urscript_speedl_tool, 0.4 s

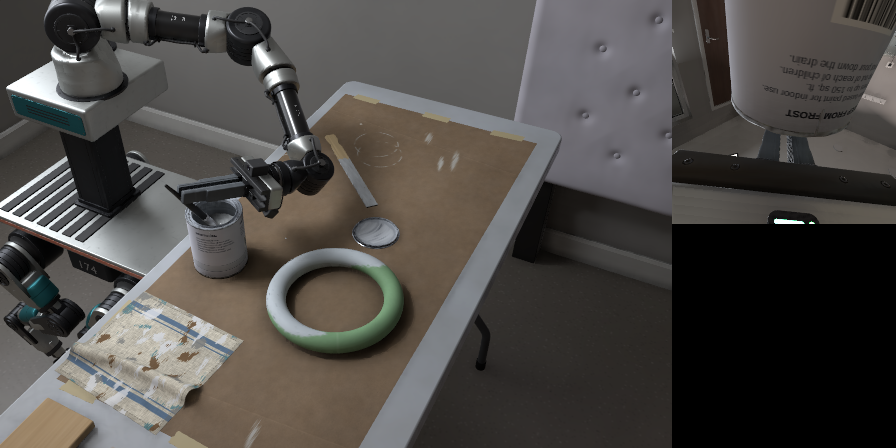R -275 779 1007, -82 -22 -52, 54 0 -84, 10. Camera 969, 0 65 76, 100 0 0

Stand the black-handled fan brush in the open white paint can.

speedl(in_tool([0.014, -0.001, -0.009, 0.00, 0.00, 0.00]), a=5)
rq_move(255)
